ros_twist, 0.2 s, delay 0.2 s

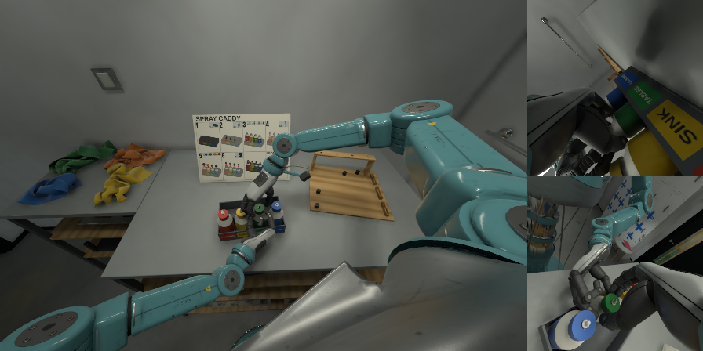R 406 -212 134, 0 0 -100, -3 100 0, 43, tips 15 18 124, 24 76 125, 7 76 125. L 404 -212 101, 91 -41 -8, 41 91 0, 18, tips 12 -24 124, 15 -70 125, 7 -44 73. Base. Head -32 45. Camera 114 -43 617, 60 -38 -70, -54 -84 0

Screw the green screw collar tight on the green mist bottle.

right_twist: {linear: {x: -0.001, y: 0.001, z: -0.002}, angular: {x: 0.00, y: 0.00, z: 0.00}}
right_gripper: {position: 0.043}
right_thumb: {thumb_x: 0.000, thumb_y: 0.000, thumb_z: 0.000}
right_index: {index_x: 0.000, index_y: 0.000, index_z: 0.000}
right_middle: {middle_x: 0.000, middle_y: 0.000, middle_z: 0.000}
left_twist: {linear: {x: 0.000, y: 0.000, z: 0.000}, angular: {x: 0.00, y: 0.00, z: 0.00}}
left_gripper: {position: 0.002}
left_thumb: {thumb_x: -0.007, thumb_y: 0.017, thumb_z: 0.013}
left_index: {index_x: -0.003, index_y: -0.018, index_z: 0.012}
left_middle: {middle_x: 0.000, middle_y: 0.000, middle_z: -0.006}
cmd_vel: {linear: {x: 0.000, y: 0.000}, angular: {z: 0.00}}
head: {pan: 0.00, tilt: 0.00}
